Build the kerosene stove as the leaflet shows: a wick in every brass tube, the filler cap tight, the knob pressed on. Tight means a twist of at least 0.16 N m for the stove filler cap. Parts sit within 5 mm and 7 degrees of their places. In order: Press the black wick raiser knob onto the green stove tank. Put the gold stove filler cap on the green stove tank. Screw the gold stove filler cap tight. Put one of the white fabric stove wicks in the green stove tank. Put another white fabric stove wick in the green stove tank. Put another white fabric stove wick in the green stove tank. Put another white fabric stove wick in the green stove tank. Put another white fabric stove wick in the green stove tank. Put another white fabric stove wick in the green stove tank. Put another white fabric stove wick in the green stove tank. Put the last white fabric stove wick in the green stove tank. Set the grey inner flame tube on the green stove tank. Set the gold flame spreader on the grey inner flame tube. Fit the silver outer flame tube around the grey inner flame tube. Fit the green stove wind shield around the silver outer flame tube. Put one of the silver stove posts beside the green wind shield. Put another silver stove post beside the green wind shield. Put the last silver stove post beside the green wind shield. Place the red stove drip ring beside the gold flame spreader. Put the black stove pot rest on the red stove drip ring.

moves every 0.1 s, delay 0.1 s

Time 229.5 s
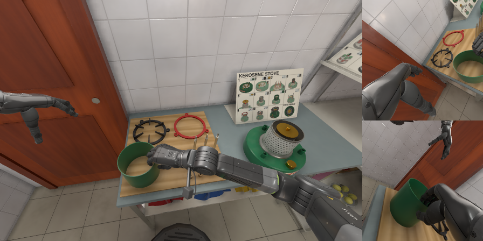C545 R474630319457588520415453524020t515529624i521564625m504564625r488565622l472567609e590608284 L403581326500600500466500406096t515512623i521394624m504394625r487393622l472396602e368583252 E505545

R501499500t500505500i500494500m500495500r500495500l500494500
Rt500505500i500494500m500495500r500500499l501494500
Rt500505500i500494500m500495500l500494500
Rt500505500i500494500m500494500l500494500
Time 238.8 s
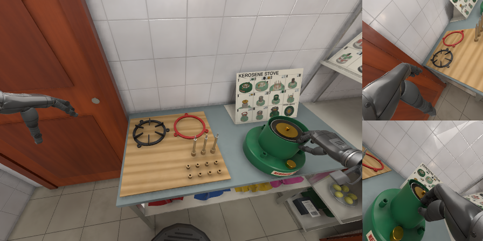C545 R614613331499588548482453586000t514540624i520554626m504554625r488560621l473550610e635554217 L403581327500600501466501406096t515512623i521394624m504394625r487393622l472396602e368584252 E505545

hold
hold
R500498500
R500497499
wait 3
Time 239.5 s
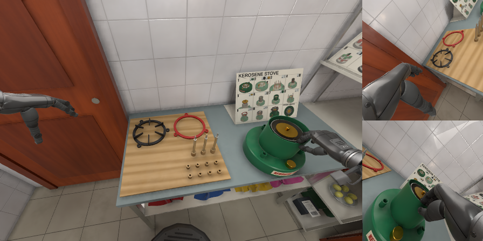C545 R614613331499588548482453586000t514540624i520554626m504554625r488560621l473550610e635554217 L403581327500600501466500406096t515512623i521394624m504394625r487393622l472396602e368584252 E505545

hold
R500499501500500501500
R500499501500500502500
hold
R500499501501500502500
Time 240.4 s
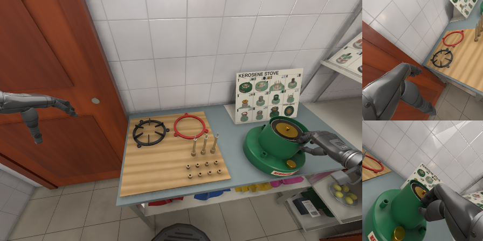C545 R614614331496588548483453586000t514540624i518554626m504553625r488559620l473550610e635554217 L403581327500600501466501406096t515512623i521394624m504394625r487393622l472396602e368584252 E505545

R500502500t503523490i501483492
R500502500
hold
Ri503482492
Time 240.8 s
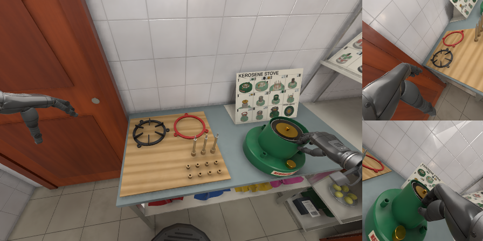C545 R614615331496588548483452586000t514540624i517553625m504553625r488558620l473550610e635555217 L403581327500600501466501406096t515512623i521394624m504394625r487393622l472396602e368584252 E505545

R500499501
hold
Ri500484494
R501498501
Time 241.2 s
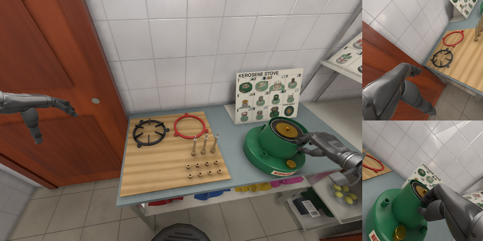C545 R614615331496588548483452586000t515540624i520553625m504553625r488558620l473550610e635556217 L403581327500600501466501406096t515512623i521394624m504394625r487393622l472396602e368584252 E505545

hold
Ri502482492
R501499502500500500500t501514495i503488495m500497498r500498499
Rt500502499i500498499m500499499r500499500
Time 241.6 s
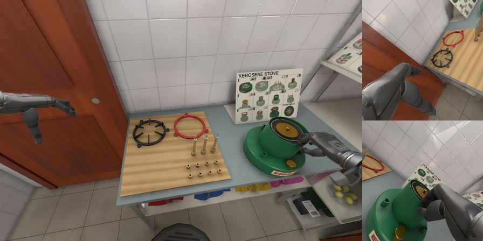C545 R614615331496588548483452586000t515540624i518553626m504553625r488558620l473550610e636555217 L403581327500600501466501406096t515512623i521394624m504394625r487393622l472396602e368584252 E505545

Rt499499500i497501500m500501500r500501500l500501500
R500499501500500500500t499499500i497501500m500502500r500502500l500502500
Rt499499500i499502500m500502500r500502500l500503500
Rt500498500i499502500m500503500r500502500l500503500
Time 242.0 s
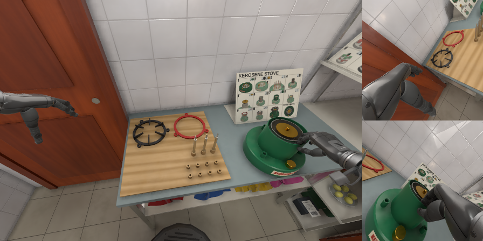C545 R614615331496588547483453586002t515537624i517555626m504554625r488561621l473552609e636555218 L403581327500600501466501406096t515512623i521394624m504394625r487393622l472396602e368584252 E505545

Rm500503500
hold
R500496501t500501500i500501500m500503501r500499500
R501486501r500497500
R499478501i501502500l500503500
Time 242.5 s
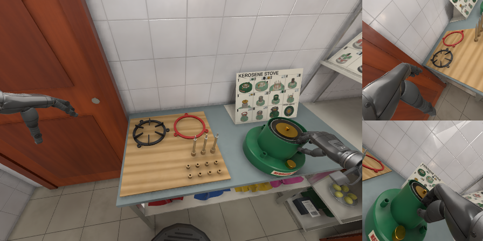C545 R614614331496588548483453586006t515536624i516557626m504556625r488562621l473554609e635555218 L403581327500600501466501406096t515512623i521394624m504394625r487393622l472396602e368584252 E505545

R497477501r500497500l500505500
R490481503498500500500r500497500l500504500
R481488506496500500500t500499500i502500500l500504500
R469492510494499500500r500500501
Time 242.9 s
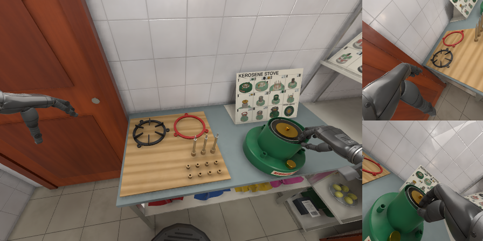C545 R613607331496588547483453587006t515537624i517558626m504558626r488558621l473558609e635549217 L403581327500600501466501406096t515512623i521394624m504394625r487393622l472396602e368584252 E505545

R458494514493499499500i502500500
R455494514492499499500i502500500
R460495512493499499500
R472496509495500500500
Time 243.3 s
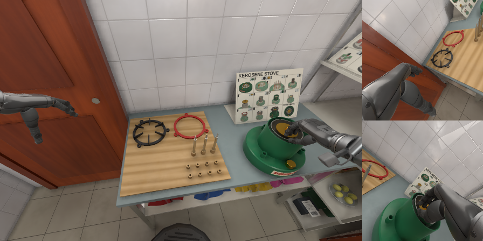C545 R599604335497592539482461590007t515536624i520558626m504558626r488558622l473561609e637552225 L403581327500600501466501406096t515512623i521394624m504394625r487393622l472396602e368584252 E505545

R485498505
R495499502499500500500
R500500500
hold
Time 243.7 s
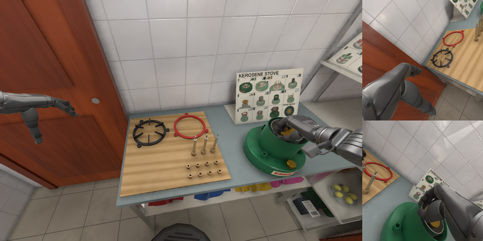C545 R591604337497594535482465592007t515536624i521558626m504558626r488558622l473561609e637555231 L403581326500600501466500406096t515512623i521394624m504394625r487393622l472396602e368583252 E505545

hold
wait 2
R501501501
hold
hold
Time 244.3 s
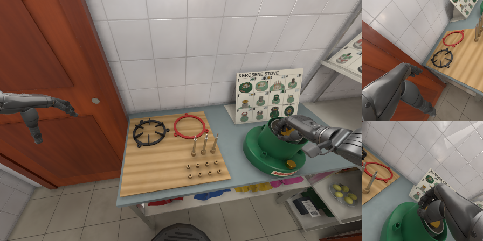C545 R592604337497594535481465592007t515536624i521558626m504558626r488558622l473561609e637555231 L403581327500600501466501406096t515512623i521394624m504394625r487393622l472396602e368584252 E505545

hold
Rt500499500i500501500m500499500
Rt500491502i500511502m500494495r500498498l500499500
Rt500475503i498528503m501484479r501486487l503492495
Rt500462500i496539499m502484462r502479467l507479480
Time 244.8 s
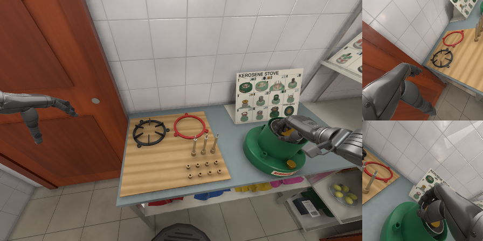C545 R592604337497594535482465592014t515531625i521565627m504554622r488556620l473560609e637556231 L403581327500600501466501406096t515512623i521394624m504394625r487393622l472396602e368584252 E505545

Rt501462497i495534495m502494459r502485454l507478462
Rm501500474r501498463l502489460
Rr500504480l500499475
Rm500501496l500502491
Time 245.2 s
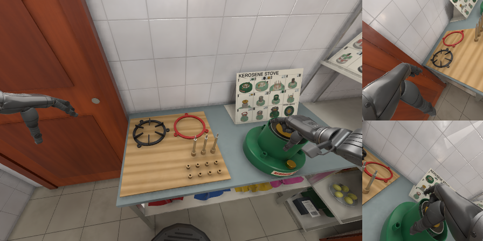C545 R592604337497594535482465592068t515490624i516604624m506542577r490539571l479537567e637556231 L403581327500600501466501406096t515512623i521394624m504394625r487393622l472396602e368584252 E505545

Rr500500498l501500498
Rr500500499l500500498
Rl500500498
Rr500500499
Rl500500499
Rl500501499
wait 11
Re500500500
Re500500500
Re500500500
Re497538494
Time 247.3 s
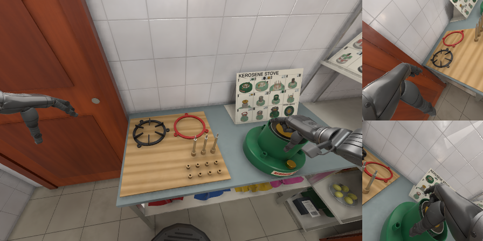C545 R592604337497594535481465592071t516488623i515605624m506543575r490540566l479539560e637556231 L403581327500600501466501406096t515512623i521394624m504394625r487393622l472396602e368584252 E505545

Re494557493
Re490574490
Re485588484
Re478596482
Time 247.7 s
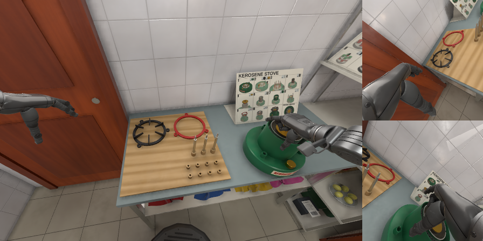C545 R587604339496594535477465591071t516488623i515605624m506543575r490540566l479539560e637560234 L403581327500600501466501406096t515512623i521394624m504394625r487393622l472396602e368584252 E505545

Re472597481
Re467588486
Re466571498
Re471549512
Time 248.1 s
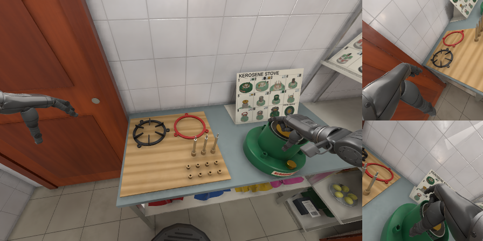C545 R591604337496594535481465592071t516488623i515605624m506543575r490540566l479539560e629591230 L403581326500600500466500406096t515512623i521394624m504394625r487393622l472396602e368584252 E505545

Re468545516
Re465543518
Re463540520
Re471529517
